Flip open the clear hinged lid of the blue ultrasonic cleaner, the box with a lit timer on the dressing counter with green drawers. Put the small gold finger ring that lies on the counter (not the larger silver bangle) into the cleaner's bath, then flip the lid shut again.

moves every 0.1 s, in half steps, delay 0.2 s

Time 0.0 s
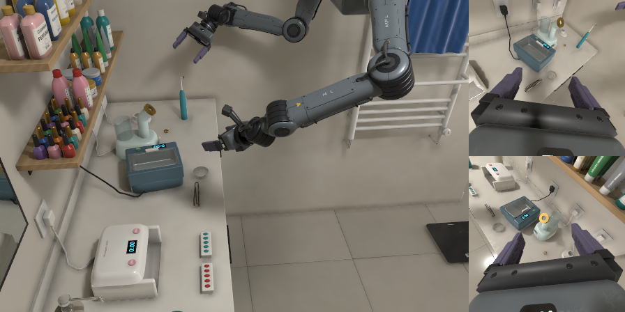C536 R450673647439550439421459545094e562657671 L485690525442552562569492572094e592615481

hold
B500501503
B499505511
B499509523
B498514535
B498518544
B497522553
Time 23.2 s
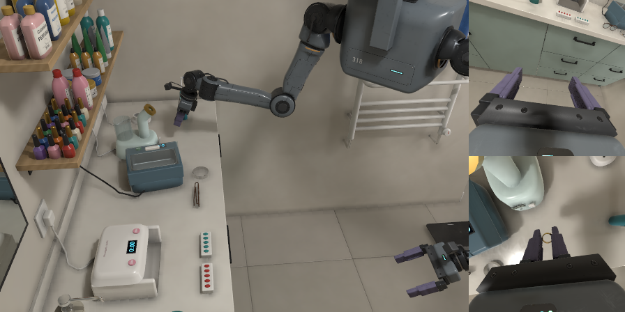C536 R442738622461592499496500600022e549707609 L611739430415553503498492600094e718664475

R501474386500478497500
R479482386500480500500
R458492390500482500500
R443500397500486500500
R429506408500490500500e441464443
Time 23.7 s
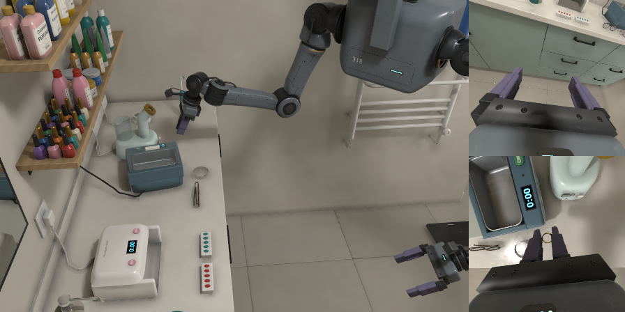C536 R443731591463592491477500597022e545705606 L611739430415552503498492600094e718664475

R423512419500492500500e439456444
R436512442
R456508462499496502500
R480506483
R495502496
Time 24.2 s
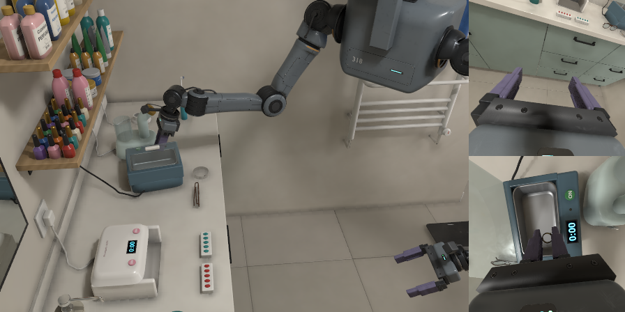C536 R425733570465593489469500595022e530695593 L611739430415552502498492600094e718664475

hold
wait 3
R499500502
hold
hold
hold
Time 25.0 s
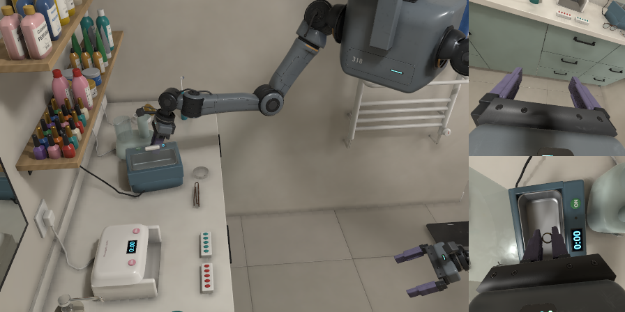C536 R424734568464593488468500595022e530694592 L611739430415552503498492600094e718664475

R497510500
R496522499
R495536496
R494546495
R492550497
R494546498
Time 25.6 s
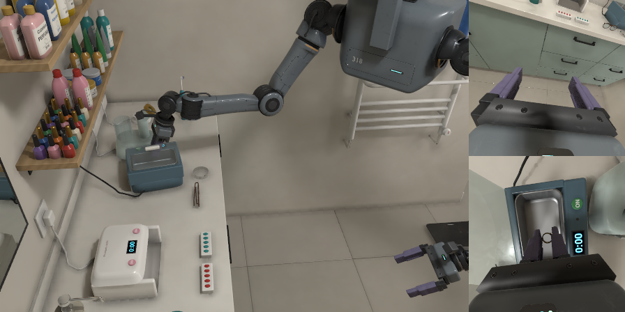C536 R423740568464593488468500595022e530694590 L611739430415552503498492600094e718664475

R494534498
R496524499
R497516500
R497510500
hold
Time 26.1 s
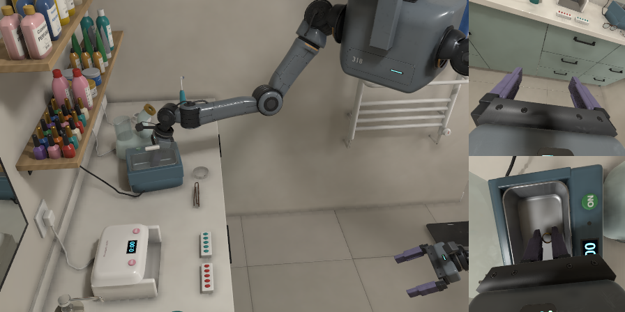C536 R421750568464593488469500595022e529692589 L611739430415552503498492600094e718664475

R500502500
hold
hold
R500500500500500500514
R500500500500500500510
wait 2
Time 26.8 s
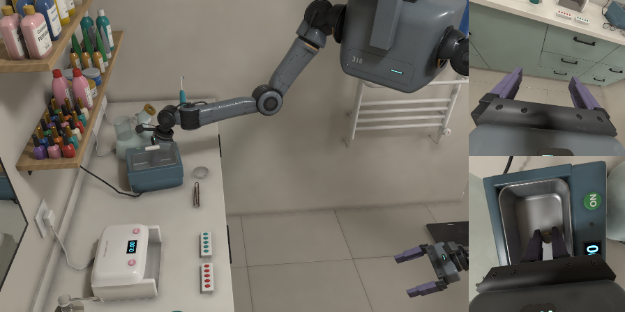C536 R421751567464593488469500595022e528692589 L611739430415552503498492600094e718664475

hold
hold
R500498500
R502486501
R506470502
R509450502
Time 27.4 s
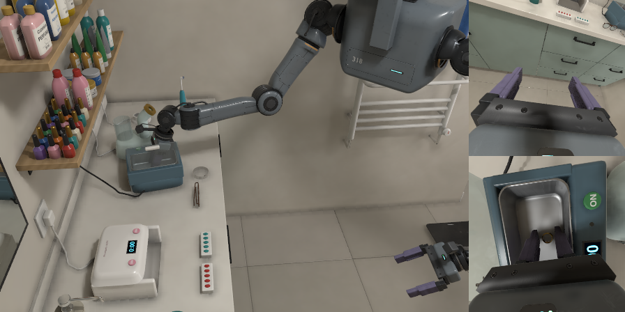C536 R421750568464593488469500595032e529692589 L611739430415552503498492600094e718664475

R510434503501500498505e502510517
R509420502500500500500e499508522
R510412500499500502504
R509404494499500502500
R510400490499500504508
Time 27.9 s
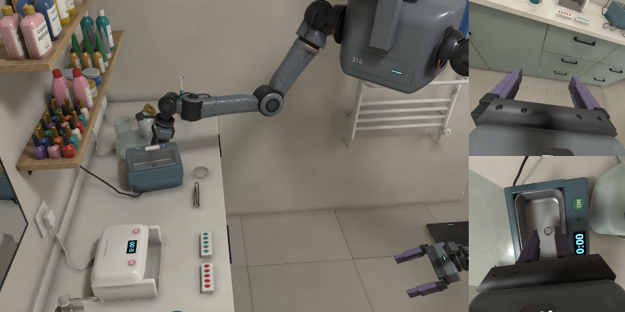C536 R424733568464592488469500595032e529695593 L611739430415552503498492600094e718664475

R512398487497502508500
R520404480496502512514
R531420469494504518500
R543442457492504527500
R551484449490506533500e550534510
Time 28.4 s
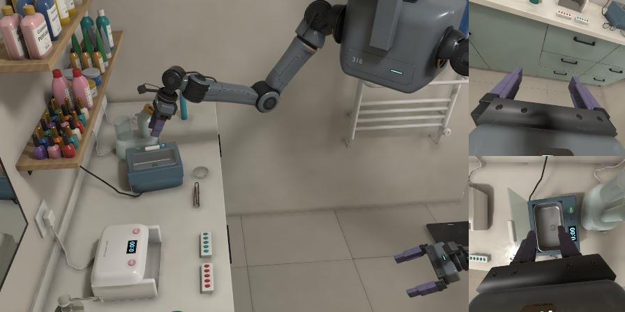C536 R428706564455588486470500595050e527695600 L611739430415552503498492600094e718664475

R554522445490506533500e575540484
R543532457493504525500 L501500498
R528526473495504516500
R511514488
R502504497500500503500
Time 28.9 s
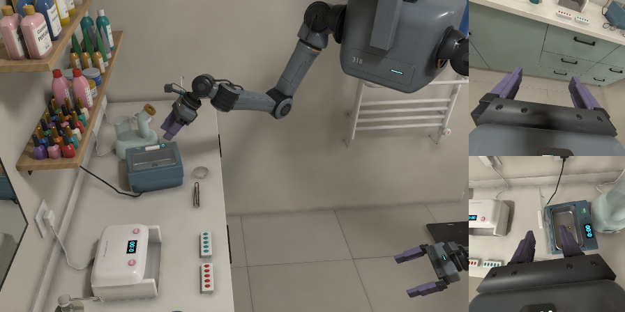C536 R441706551434573482474500597050e544704598 L611739430415553502498492600094e718664475

hold
hold
hold
hold
R491506498
R481512496
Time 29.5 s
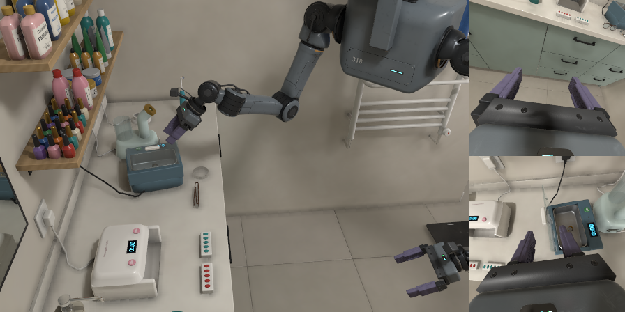C536 R442707551432571483475500597050e545704597 L611739430415552503498492600094e718664475

R469518491
R458524489
R454526488499500502500
R456526492499500502494
R462522504497500500500e496484462
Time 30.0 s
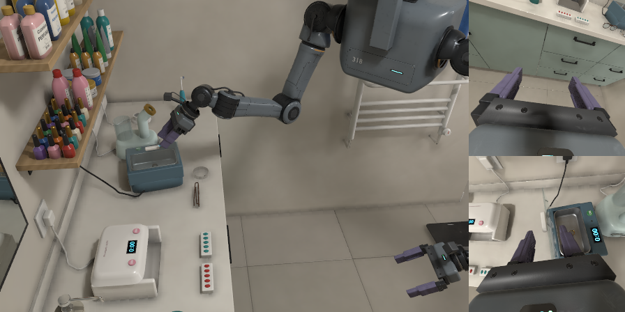C536 R434712549432571483475500597050e546702588 L611739430415552502498492600094e718664475

R467514517496500499488e499484462
R473508532493500500500e501488473
R479506544487500498486e503494482
R483518552482502494500
R485528554479502494500
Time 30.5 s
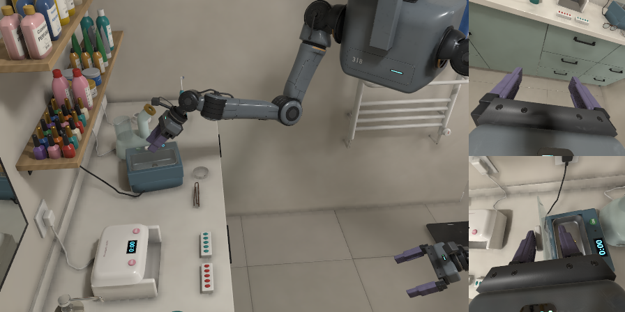C536 R424715553432570478474505597036e546698580 L611739430415552502498492600094e718664475

R485536549479500494500
R488530546478500496500
R490532543481502496500
R493536535484502495504
R495538526485500496500
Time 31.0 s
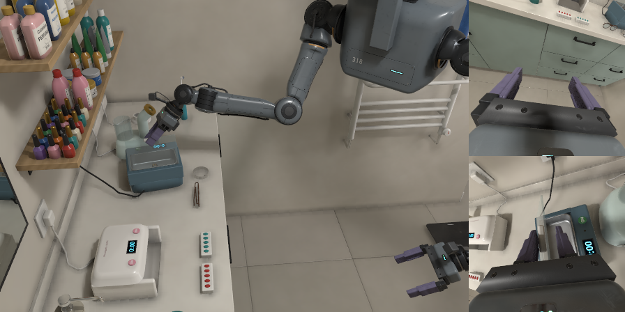C536 R420722566436568465476526594036e544693571 L611739430415552502498492600094e718664475

R495538516487500498500
R497536510
R500532507
R500524507
R497516508503500500500
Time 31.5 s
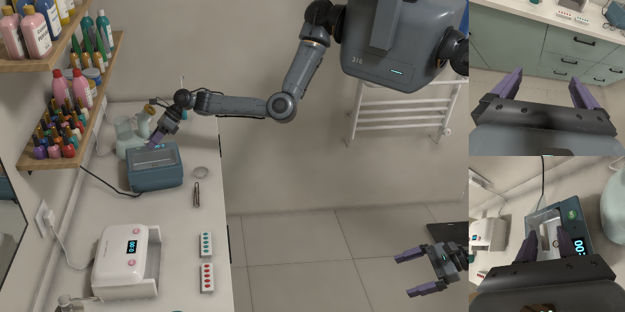C536 R419732571438566458477536590040e540690570 L611739430415552503498492600094e718664475

R497508510504500501500
R498502509502500501503
R500500507
R497500508
R497500508e498504509
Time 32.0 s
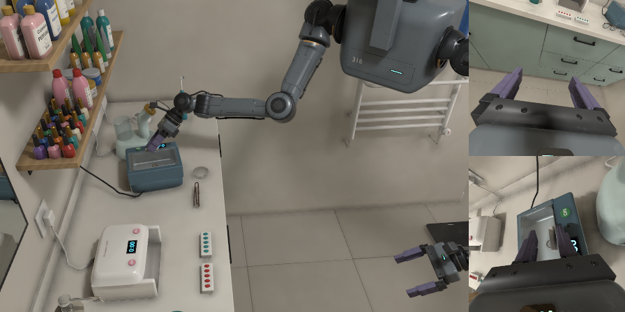C536 R419735574438566459477535591040e539690571 L611739430415552503498492600094e718664475

R499500504500500500503
R500500503500500500495
R500500500500500500500
hold
hold
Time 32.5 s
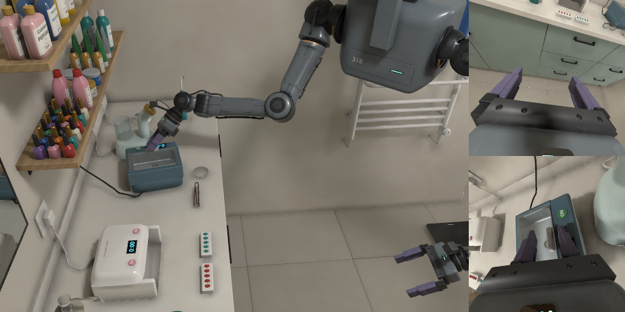C536 R418735575438566459477535591043e539691572 L611739430415552503498492600094e718664475

hold
hold
R508490503504500501505
R515478506507500500515
R527466511512500501500
R538456513514500501537
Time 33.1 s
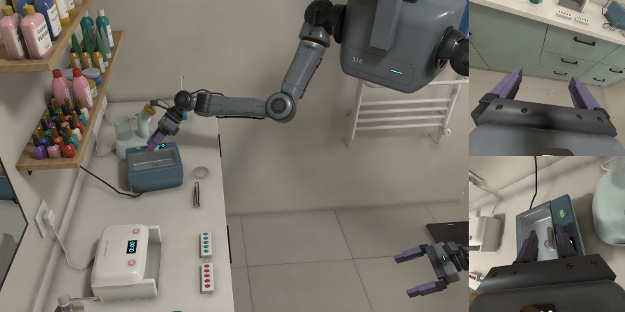C536 R420733576437567461477532592038e541692572 L611739430415552503498492600094e718664475

R558456516518500493500
R574460518519502484540
R587464518520504477531
R597466518522506471500
R601470516521506469500e484538686
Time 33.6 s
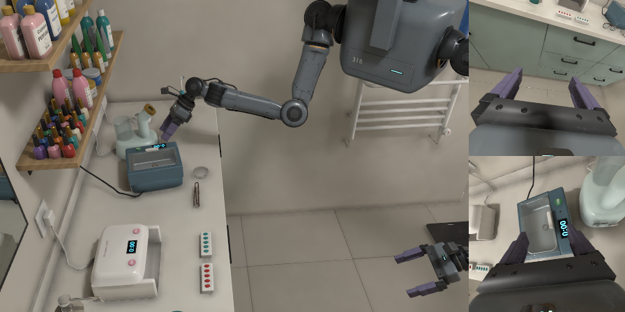C536 R437721580444578474481518596092e554703584 L611739430415553503498492600094e718664475

R599474515520504470500e462508682
R578480509515502476500e463490635
R554488508510502483500e472486579
R528494503506500489500e485490534
Re492496507
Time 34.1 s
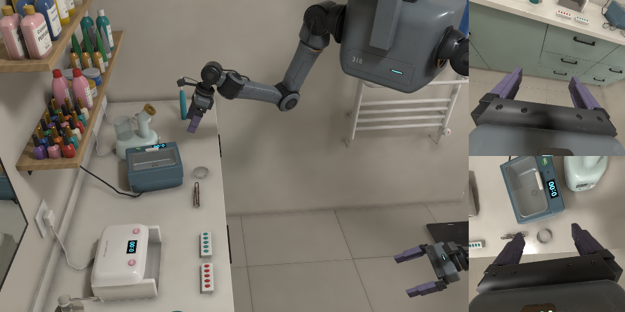C536 R460715584462592490487506599094e548706625 L611739430415552503498492600094e718664475

hold
hold
hold
hold
hold
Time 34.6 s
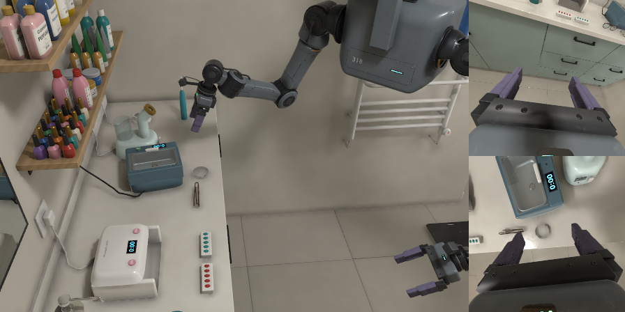C536 R461715584464593491487505599094e547706626 L611739430415552503498492600094e718664475

hold
hold
hold
hold
hold
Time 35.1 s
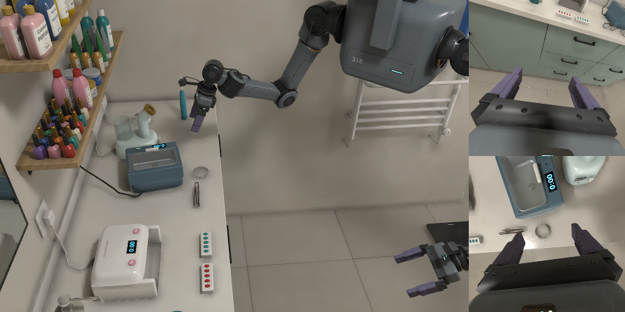C536 R461715584464593491487505599094e547706626 L611739430415552503498492600094e718664475

hold
hold
hold
hold
hold
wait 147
done
